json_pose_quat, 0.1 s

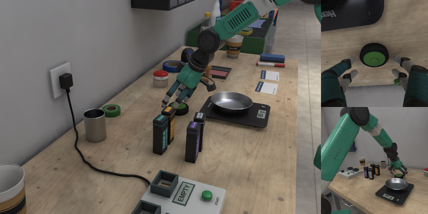R 433 -460 36, 27 -33 -90, 78 63 0, 87, tips 18 -52 146, 18 51 147, -18 52 147, -18 -51 147. Camera 851 391 484, -35 -82 -44, -92 38 1
{"arm": {"position": [0.433, -0.460, 0.036], "rotation": [0.200, 0.421, 0.880, -0.093], "gripper": 0.087, "thumb": [0.018, -0.052, 0.146], "index": [0.018, 0.051, 0.147], "middle": [-0.018, 0.052, 0.147], "ring": [-0.018, -0.051, 0.147]}}

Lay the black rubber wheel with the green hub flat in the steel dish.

{"arm": {"position": [0.435, -0.462, 0.026], "rotation": [0.200, 0.421, 0.880, -0.094], "gripper": 0.088, "thumb": [0.018, -0.052, 0.147], "index": [0.018, 0.052, 0.147], "ring": [-0.018, -0.052, 0.147]}}
